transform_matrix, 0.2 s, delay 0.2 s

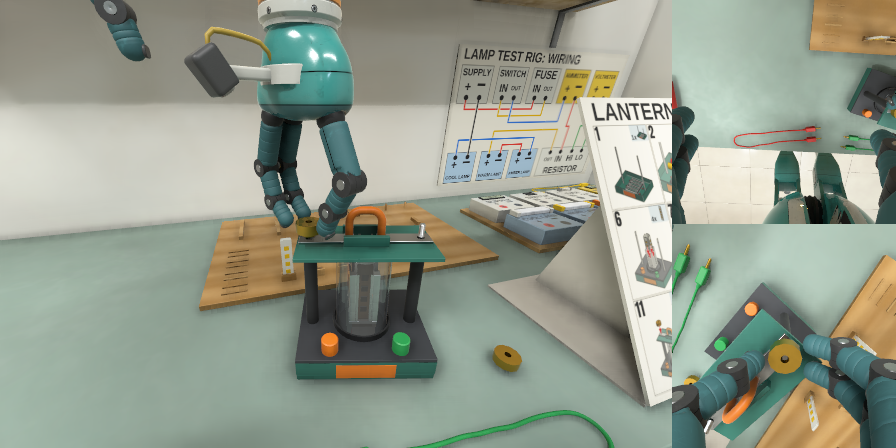R 434 -66 982, 0 0 -100, 86 51 0, 28, tips 0 -23 145, 12 22 146, -12 23 147. L 461 129 1123, 0 0 -100, 0 -100 0, 126, tips 0 75 145, 12 -74 147, -12 -74 147. Base. Head -16 24. Camera 197 -25 1078, 88 -25 -41, -27 -96 0
right matrix: -0.507 0.862 0.004 0.434 0.862 0.507 0.000 -0.066 -0.002 0.004 -1.000 0.982; gripper: 0.028; thumb: 0.000 -0.023 0.145; index: 0.012 0.022 0.146; middle: -0.012 0.023 0.147
left matrix: 1.000 0.000 0.003 0.461 0.000 -1.000 -0.001 0.129 0.003 0.001 -1.000 1.123; gripper: 0.126; thumb: 0.000 0.075 0.145; index: 0.012 -0.074 0.147; middle: -0.012 -0.074 0.147
base: 0.000 0.000 0.000
head: -0.278 0.419

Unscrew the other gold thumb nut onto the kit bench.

right matrix: 0.429 0.903 0.001 0.434 0.903 -0.429 -0.004 -0.065 -0.003 0.002 -1.000 0.980; gripper: 0.027; thumb: 0.000 -0.021 0.145; index: 0.012 0.020 0.146; middle: -0.012 0.020 0.147
head: -0.277 0.418
